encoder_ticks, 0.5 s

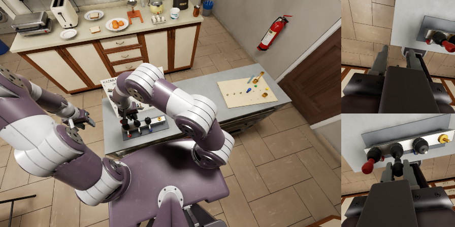R joints -43 37 28 77 -2 39 44, 388 111 1023, 0 -3 -100, 0 -100 3, 24. L joints 26 32 4 118 0 26 -26, 380 348 1069, 0 0 -100, 0 -100 0, 44. Torso joints 858. Base. Camera 4 -15 1714, 45 -13 -89, -27 -96 0
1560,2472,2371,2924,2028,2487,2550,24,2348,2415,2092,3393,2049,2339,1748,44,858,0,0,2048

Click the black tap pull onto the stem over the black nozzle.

1560,2485,2373,2916,2027,2479,2550,18,2348,2415,2092,3393,2049,2339,1748,44,858,0,0,2048
